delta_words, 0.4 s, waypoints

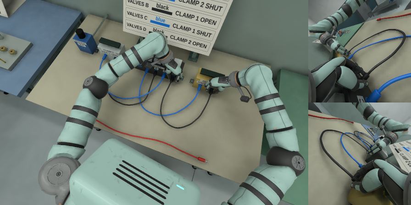R 264 643 311, -1 100 -1, -93 0 37, 11, tips 15 27 104, 20 50 106, 7 50 106. L 88 641 376, 0 100 0, -90 0 43, 12, tips 13 -25 105, 21 -50 106, 5 -49 106. Base. Camera 687, 0 93 37, 100 0 0

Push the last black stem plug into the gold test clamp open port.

R left 1 near 3 ccw 1 open 14t499493500i500509499m500509499 L left 3 near 6 ccw 5 open 12t500505499i499494499m500492499 B500500500
